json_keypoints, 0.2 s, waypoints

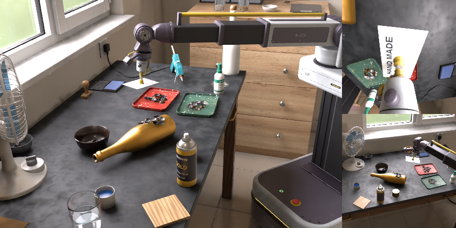R 837 -212 137, 14 3 -99, 71 -70 7, 0. Camera 1363 1081 716, -40 -80 -46, -89 46 -3
{"arm": {"points": [820.7, -215.9, 255.4, 830.1, -204.9, 135.9, 844.2, -219.0, 137.4]}}

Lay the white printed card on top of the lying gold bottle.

{"arm": {"points": [818.8, -162.5, 260.6, 833.1, -149.1, 141.8, 846.1, -164.2, 143.3]}}
